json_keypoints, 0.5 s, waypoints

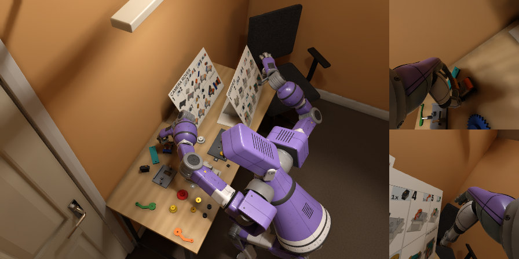R 447 -600 239, 42 -49 -77, 50 -58 64, 96, tips 15 -12 123, 21 106 124, 4 106 125, -13 107 122. L 658 42 52, -15 28 -95, -88 -48 0, 16, tips 17 -25 107, 17 -68 108, 7 -45 62, -10 -43 55. Base. Camera -19 699 1495, 34 -47 -82, -82 -57 -2
{"right": {"points": [396.6, -541.4, 331.0, 417.8, -566.1, 201.8, 476.3, -633.1, 276.3], "thumb": [15.0, -12.1, 123.0], "index": [21.1, 105.7, 124.2], "middle": [4.0, 106.4, 125.3], "ring": [-12.5, 106.8, 121.6]}, "left": {"points": [676.0, 7.9, 165.2, 641.6, 33.4, 51.6, 673.6, 50.7, 51.7], "thumb": [16.8, -25.1, 106.7], "index": [17.2, -67.6, 107.9], "middle": [6.6, -45.4, 62.3], "ring": [-9.9, -43.3, 55.3]}, "base": [0.0, 0.0, 0.000]}

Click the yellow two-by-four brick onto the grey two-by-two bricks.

{"right": {"points": [396.6, -541.2, 331.2, 417.8, -565.9, 202.0, 476.3, -632.9, 276.5], "thumb": [14.9, -12.0, 123.1], "index": [21.1, 105.6, 124.3], "middle": [3.9, 106.3, 125.3], "ring": [-12.6, 106.7, 121.6]}, "left": {"points": [676.1, 7.9, 159.9, 648.6, 37.1, 46.3, 667.0, 47.0, 46.4], "thumb": [16.6, -30.0, 104.8], "index": [18.2, -61.3, 105.6], "middle": [6.6, -45.4, 62.2], "ring": [-9.8, -43.3, 55.2]}}
